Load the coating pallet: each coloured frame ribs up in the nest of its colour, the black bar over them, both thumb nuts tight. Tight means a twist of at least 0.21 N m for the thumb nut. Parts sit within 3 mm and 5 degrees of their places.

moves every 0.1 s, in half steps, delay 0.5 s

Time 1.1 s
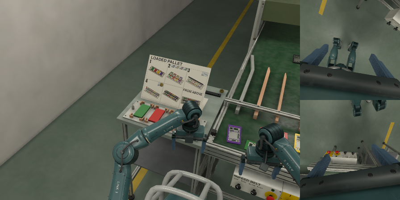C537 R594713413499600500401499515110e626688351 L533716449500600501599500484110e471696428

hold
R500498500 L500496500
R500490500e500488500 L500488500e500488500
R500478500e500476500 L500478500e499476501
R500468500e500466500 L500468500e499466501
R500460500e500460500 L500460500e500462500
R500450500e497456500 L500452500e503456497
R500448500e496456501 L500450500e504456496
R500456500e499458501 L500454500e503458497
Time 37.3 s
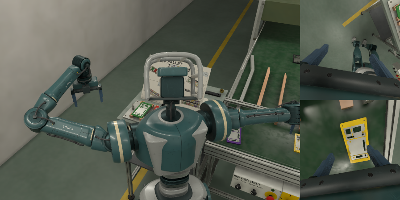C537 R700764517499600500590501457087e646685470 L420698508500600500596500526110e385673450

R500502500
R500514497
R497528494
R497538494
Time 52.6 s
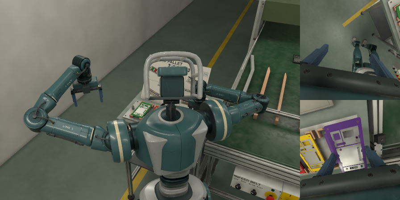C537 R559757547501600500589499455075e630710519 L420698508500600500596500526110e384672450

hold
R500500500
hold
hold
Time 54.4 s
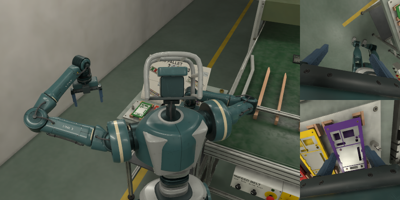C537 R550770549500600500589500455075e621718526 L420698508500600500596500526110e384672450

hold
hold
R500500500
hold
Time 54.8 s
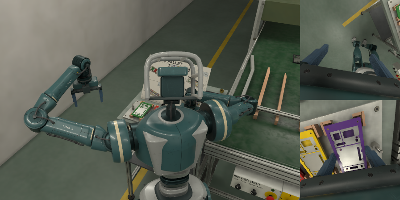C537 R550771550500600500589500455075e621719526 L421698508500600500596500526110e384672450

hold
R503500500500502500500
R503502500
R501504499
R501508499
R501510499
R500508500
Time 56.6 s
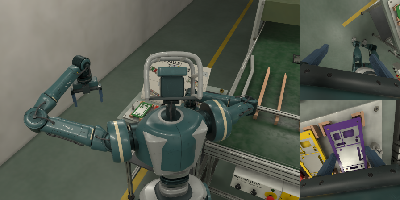C537 R550772550500600500589500454075e621719526 L420698508500600500596500526110e384672450

R500472500
R500450500
R500430500
R500424500
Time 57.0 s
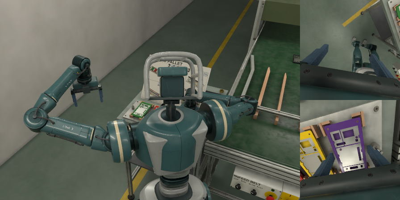C537 R550772550500600500589500454087e621719526 L420698508500600500596500526110e384672450

R499432501
R499450501
R500476500
R500494500
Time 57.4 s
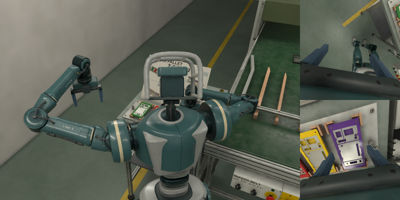C537 R550761549500600500589500454087e621716527 L420698508500600500596500526110e384672450

hold
hold
B502501502
B509504513
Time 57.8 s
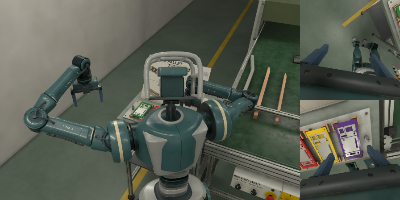C537 R550750549500600500589500454087e620712529 L420698508500600500596500526110e384672450

B520509529
B531515546
B539519557
B543521563
B542521562
B537518555
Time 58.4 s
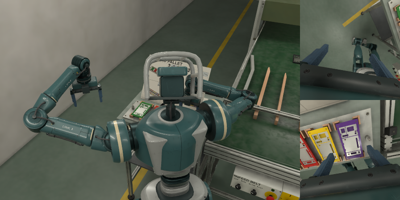C537 R546750552500600500590500457087e614712537 L418698507500600500596500529110e382672448

B529514542
B517508526
hold
hold
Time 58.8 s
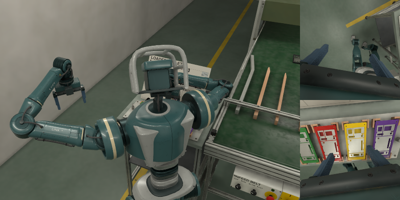C537 R513751570500600500596500473087e581712568 L394698503500600500589500545110e370672437

hold
hold
hold
hold
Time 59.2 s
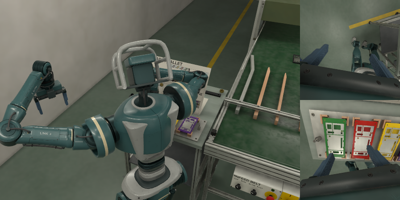C537 R491751578500600500599500484087e564712580 L380698499501600500584500555110e365672432

hold
R523500500500500500460
R548500500500500500460
R578500498503502500463
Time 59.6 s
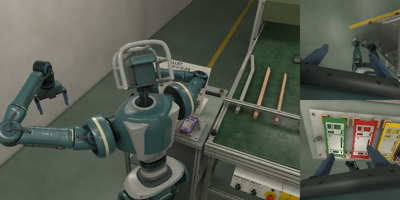C537 R492750577500600500599500484087e565712579 L381698498500600500584500555110e365672432

R599500499
R613500499503502500500
R619498499501502499500
R620498498503502497500
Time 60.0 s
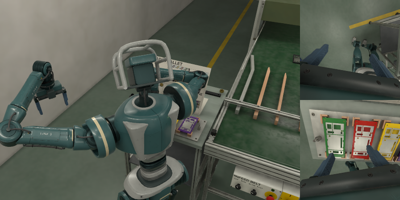C537 R495750577500600500599500484076e570711577 L381698498500600500584500555110e365672432

R620500498504502499500
R620500495503504500500e553414370
R622498494504504499500
R620498492
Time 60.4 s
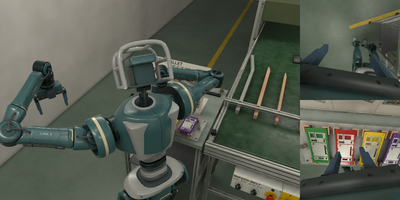C537 R517751577500600503598501483043e594697559 L381698498500600500584500555110e365672432

R622500488503502497500
R620500484504504499500e498468394
R617500484504504499500e495480402
R617500489504502499500e492490425
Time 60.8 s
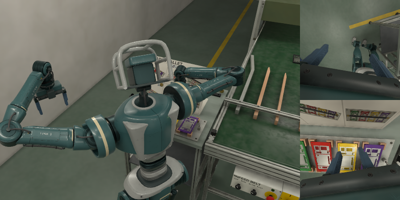C537 R540751577501600505598500481043e604681538 L381698498500600500584500555110e365672432

R617500503504502499500e495498448
R612500526503504497500e501508484
R604500549503504497500e507518518
R590500574504502499500e512522548
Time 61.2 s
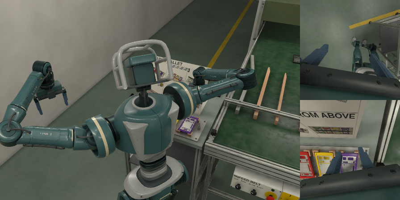C537 R570750574501600509598501478043e606669507 L381698498500600500584500555110e365672432

R576502591506502497500e512524568
R560504601504502496500e509532585
R550508609503502497500e503538593
R539516614504504499500e495538602
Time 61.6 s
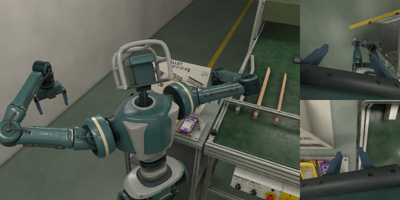C537 R595750577502599512597501476043e606671503 L381698498500600500584500555110e365673432

R528526614e487544605
R515532607504502496500
R505534600
R499532586
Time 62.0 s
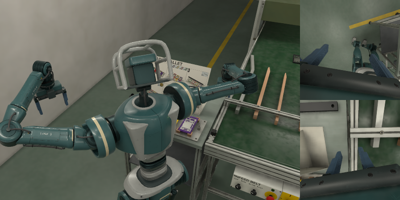C537 R612751598504599515597500474043e608678520 L381698498500600500584500555110e365672432

R493530572
R492524554
R493520538
R494510523
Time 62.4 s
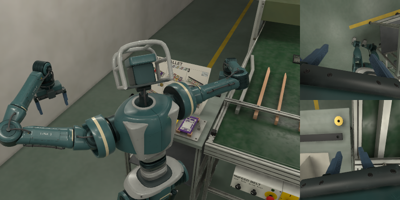C537 R618757621505598517596500472043e604688542 L381698498500600500584500555110e365672432

hold
hold
hold
R500514503
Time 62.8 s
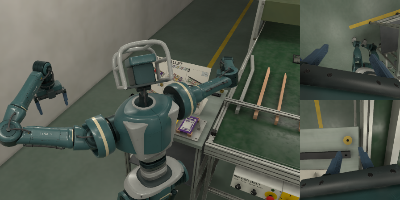C537 R617762634505598517596500472043e599694553 L381698498500600500584500555110e365672432

R503530506
R504542510503502500500
R504544510
R503540508
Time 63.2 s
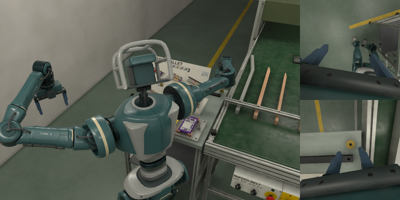C537 R617763637505598518596500472043e597695556 L381698498500600500584500555110e365672432

R503532506
R501522504
R500514503
hold
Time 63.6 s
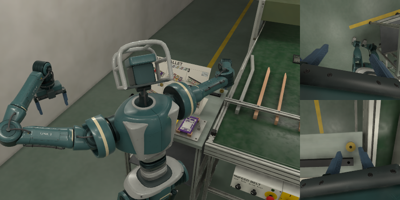C537 R617769638505598519596500471043e595697558 L381698498500600500584500555110e365672432

hold
R500500500500498500460
R500500500500500500460
R500500500500500500460
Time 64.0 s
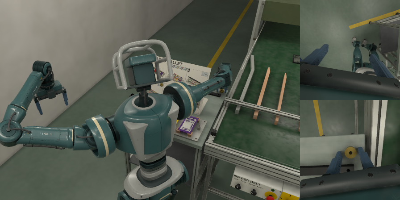C537 R618777640505598519596500471043e592701561 L381698498500600500584500555110e365672432

R500500500500500500466
hold
hold
hold
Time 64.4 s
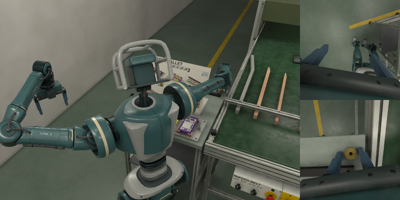C537 R618777640505598519596500471043e592701561 L381698498500600500584500555110e365672432

hold
R500484497
R499464493
R498440484
R497426475
R498426453
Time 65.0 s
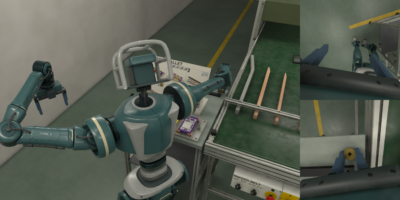C537 R618777640505598519596500471027e592701561 L381698498500600500584500555110e365672432

R498434434e543454422
R498448417e540456411
R497460407e533456406
R488470401e525456404
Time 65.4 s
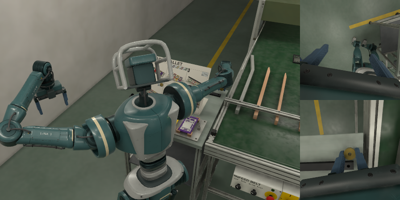C537 R618767637506598519596500471027e597695555 L381698498500600500584500555110e365672432

R478478403e516462407
R468484404e509468411
R461488406
R456492408
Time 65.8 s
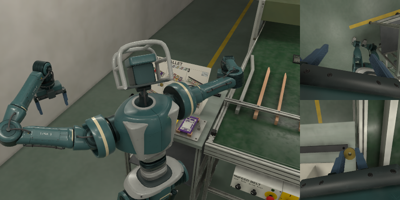C537 R617754622506598520596500471027e606685535 L381698498500600500584500555110e365672432

R448496410
R439496417e488478429
R432496427e487482439
R425494440e487482453
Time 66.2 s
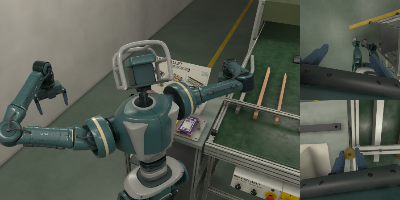C537 R612749600506598520596500471027e608676515 L381698498500600500584500555110e365672432

R422492451
R428494462
R436494474
R446494483
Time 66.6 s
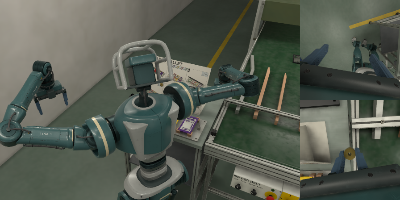C537 R600747581506598519596500471027e606671499 L381698498500600500584500555110e365672432

R459496490
R476498496501500501500
R493500499
hold
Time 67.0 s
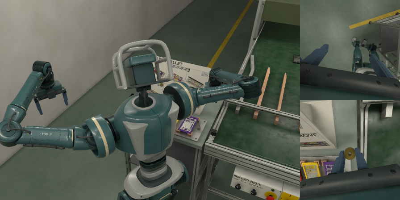C537 R584746571506598519596500471027e604667494 L381698498500600500584500555110e365672432

hold
hold
B500501498
B502503496
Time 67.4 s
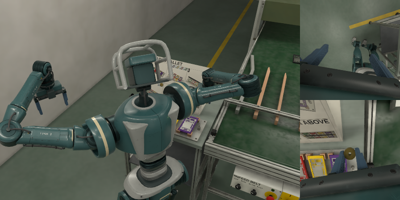C537 R576745569506598519596500471027e604666495 L381698498500600500584500555110e365672432

B503506493
B505508489
B506511486
B508513484
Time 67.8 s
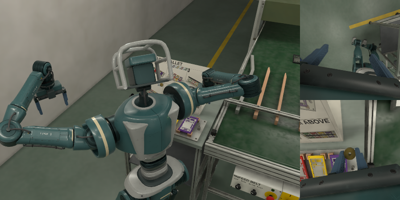C537 R576745569505598519596500471027e603666494 L381698498500600500584500555110e365672432

B509515481
B511517478
B512519475
B513521472
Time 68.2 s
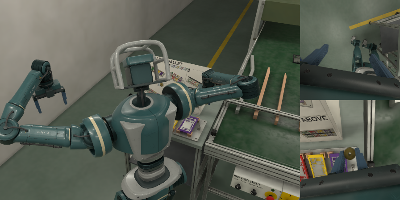C537 R576745566506598519595500468027e600666491 L378698502500600500585500552110e360672436

B514523470
B516525468
B517527466
B518528463
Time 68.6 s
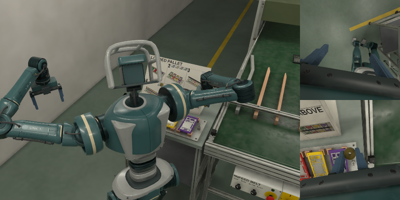C537 R573745560507598519592501462027e593666483 L372698509500600500589500546110e349672445

B519529461
B520531459
B521533457
B521534456
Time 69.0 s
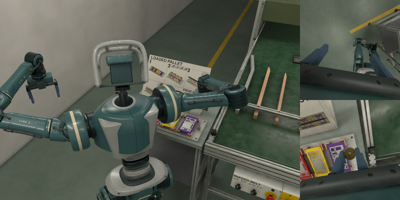C537 R569745553509598518589501454027e584666476 L365698519500600500592500539110e338672455

B522534455
B523535453
B524536452
B524537451
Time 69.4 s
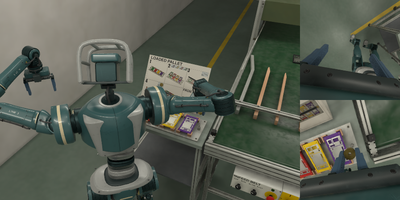C537 R563745543511598517583501444027e569666465 L356698535500600500596500527110e322672473

B524538451
B525538450
B525538449
B525538449
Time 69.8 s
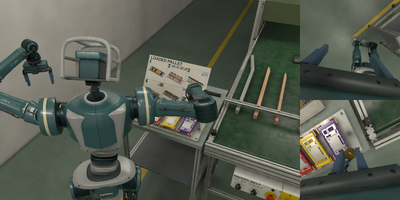C537 R553745531513598515572501431027e544666452 L347698556500600500599500511110e303672505

B525539450
B525539450
B525538450
B524537450
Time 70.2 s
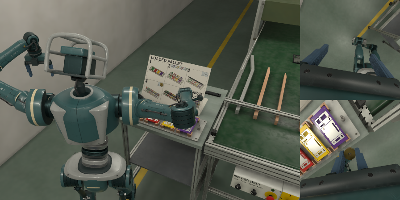C537 R544745523515598513562501422027e527666447 L343698575500600500600500498110e293672526

B524537451
R500500500 B523536453
B523535454
B522534455
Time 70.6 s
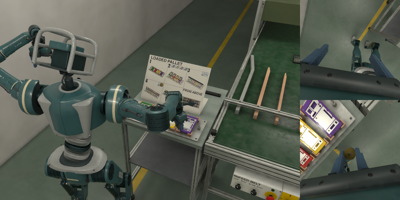C537 R529745514517598510548500412027e496666442 L341698601500600500598500480110e283672565

B522534456
B521533457
B520531459
B518529462
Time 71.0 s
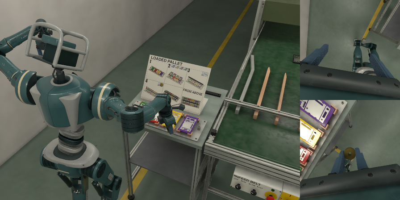C537 R516745508519598507534501406027e473666442 L343698622500600500594500466110e280672596

B517528464
B517526465
B516524468
B514523471
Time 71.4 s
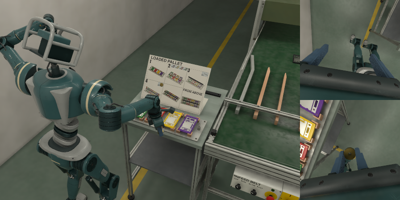C537 R505745506519598505523500403027e457666444 L347698639500600500589500455110e281672617

B513521473
B511519475
B510517478
B509515481
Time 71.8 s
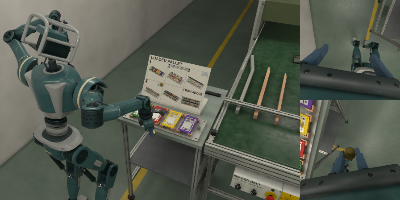C537 R494745504520598503511500401027e436666450 L353698656500600500583500444110e285672645

B508512484
B506510487
B504508490
B503505493
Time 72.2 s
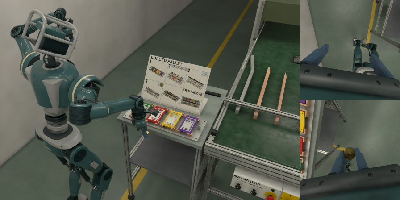C537 R487745503520598501504500400027e427666453 L357698665500600500579500439110e288672657

B502503496
B501501498
B501502495
B501504487
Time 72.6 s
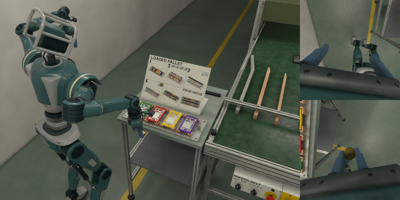C537 R483745504520598500499500400027e420666456 L360698671500600500576500435110e292672667

B502507478
B503509471
B505511464
B505513456
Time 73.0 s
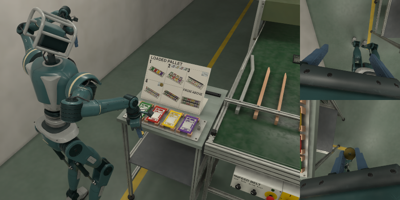C537 R482745503520598500498500400027e418666457 L361698672500600500575500434110e293672670

B506515450
B507517444
B508518438
B508520433
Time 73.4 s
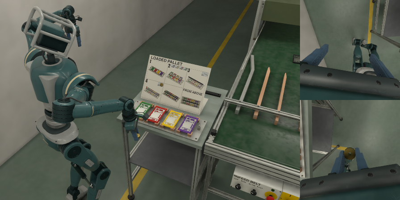C537 R475745496520598498489500401027e406666456 L369698675500600500569500428110e301672679

B508521430
B509522426
B510523423
B510523421
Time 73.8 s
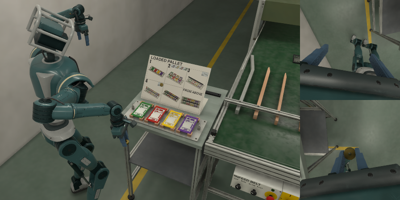C537 R459745485519598495472501404027e385666457 L386698680500600500556500417110e320672695

B510524419
B511524418
B511524419
B510524420
